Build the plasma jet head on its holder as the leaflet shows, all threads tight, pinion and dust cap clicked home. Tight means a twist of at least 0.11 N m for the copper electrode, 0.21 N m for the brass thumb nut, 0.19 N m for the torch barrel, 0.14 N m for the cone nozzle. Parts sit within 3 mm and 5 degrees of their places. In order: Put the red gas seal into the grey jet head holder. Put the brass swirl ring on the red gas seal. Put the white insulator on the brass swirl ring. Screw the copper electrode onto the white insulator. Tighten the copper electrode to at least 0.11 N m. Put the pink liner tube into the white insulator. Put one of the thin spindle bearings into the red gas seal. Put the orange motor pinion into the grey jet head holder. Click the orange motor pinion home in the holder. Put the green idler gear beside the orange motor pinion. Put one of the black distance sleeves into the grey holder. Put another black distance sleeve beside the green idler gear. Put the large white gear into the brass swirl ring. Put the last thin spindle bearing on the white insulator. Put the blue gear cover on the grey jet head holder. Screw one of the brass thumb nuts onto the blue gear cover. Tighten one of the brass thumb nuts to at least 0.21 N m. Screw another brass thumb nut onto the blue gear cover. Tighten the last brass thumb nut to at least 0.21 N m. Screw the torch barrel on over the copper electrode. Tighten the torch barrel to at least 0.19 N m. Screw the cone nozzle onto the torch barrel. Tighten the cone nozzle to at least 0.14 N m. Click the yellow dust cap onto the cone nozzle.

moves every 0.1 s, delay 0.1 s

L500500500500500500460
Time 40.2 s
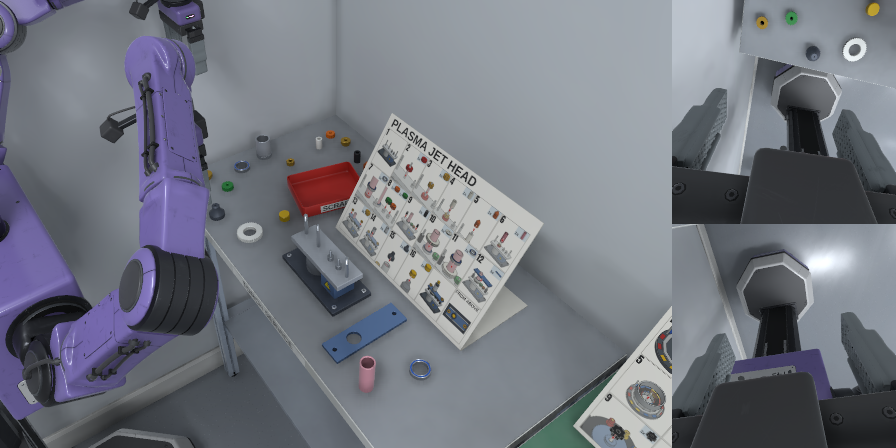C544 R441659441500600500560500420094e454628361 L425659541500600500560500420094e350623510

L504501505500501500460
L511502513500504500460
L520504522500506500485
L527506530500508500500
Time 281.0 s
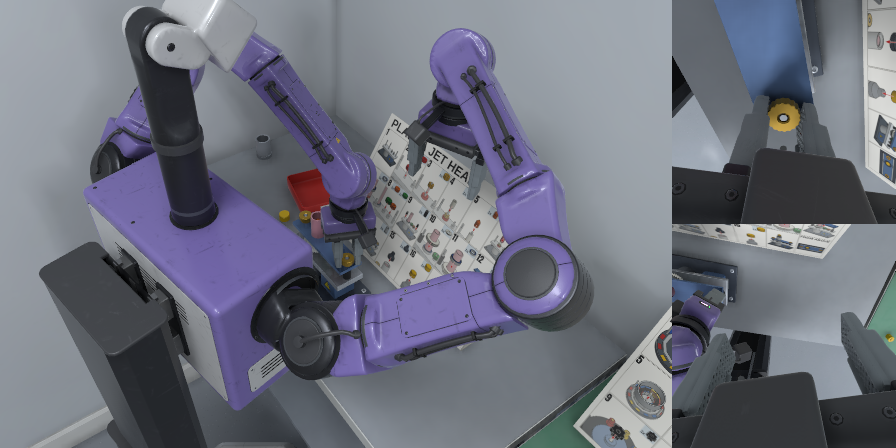C544 R544657440500600500582500443094e557626361 L507719455500600500600500497027e451610485

L501500501499575500500e502527543
L501500501499576500500
L501500501499576500500e501532539
L501500501499576500500
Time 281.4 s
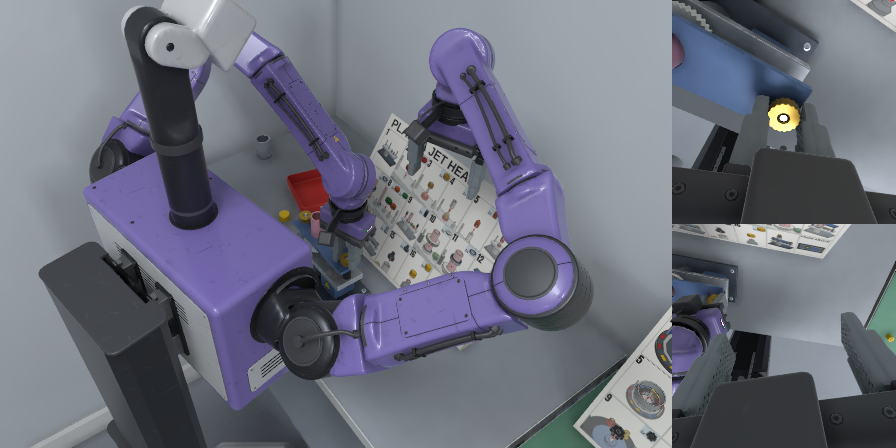C544 R544657440500600500582500443094e557625361 L506719455500600500565500424027e451618497

L502500501499575500500e501534533
L502500500499575500500e502535530
L502500500499575500500
L502500500499576499500e501535524
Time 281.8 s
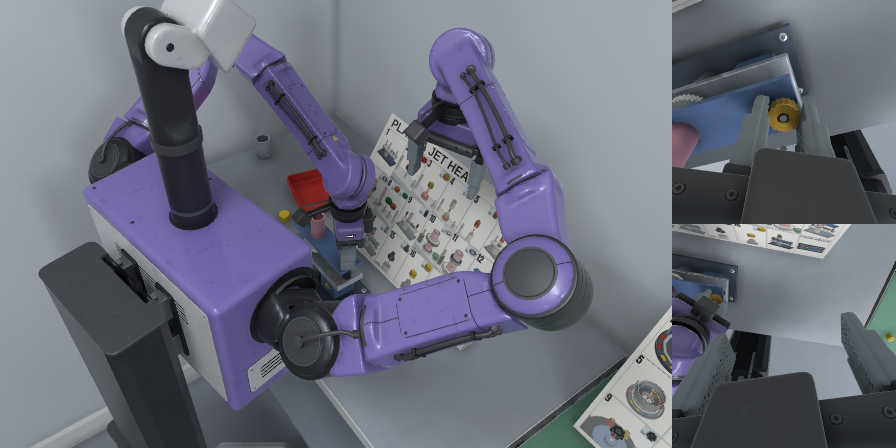C544 R544657440500600500582500443094e557625361 L506719455500600500479500402027e452628507

L502500500499576500500e500535523
L502500500499576500500
L502500500499576500500e500535518
L501500499499576500500
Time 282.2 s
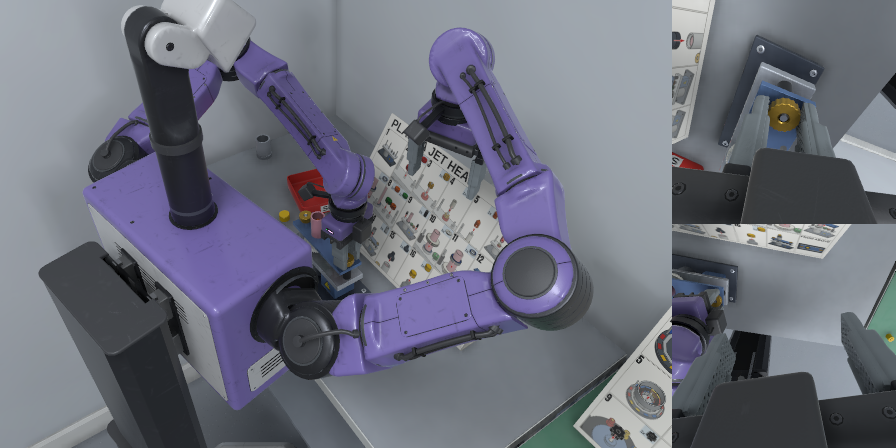C544 R544657440500600500582500443094e557625361 L506719455500600501419500441027e452638513

L501500499499576500500e500535514
L501500499499576500500
L501500499499576500500e500534510
L501500499499576500500e501533507
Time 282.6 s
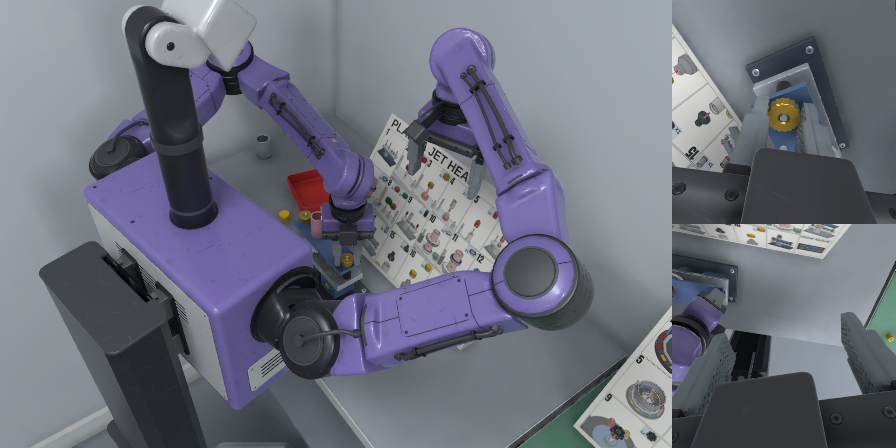C544 R544657440500600500582500443094e557625361 L507719455500600500402500520027e452649517

L500500499500576500500e501535506
L500500499500576500500
L500500499500576500500e501533503
L500500499500576501500
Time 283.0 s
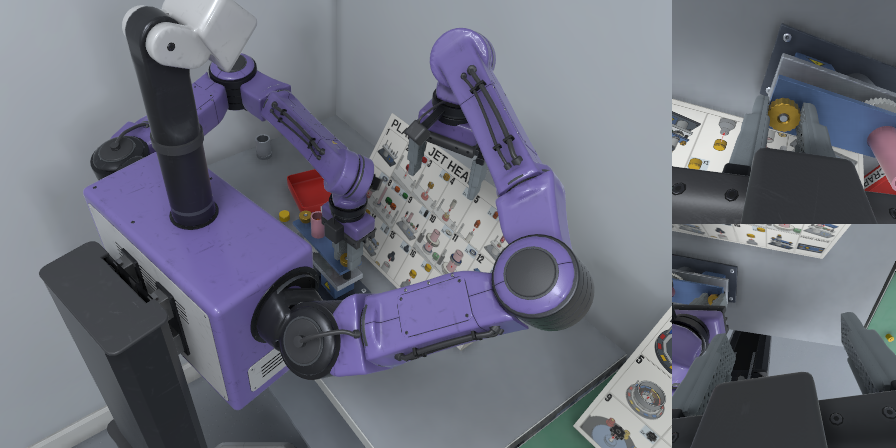C544 R544657440500600500582500443094e557625361 L507720455500600500449500586027e452659519

L500500500500576501500e501533500
L499500500500576500500
L499500500500576500500e500533498
L499500500500576500500
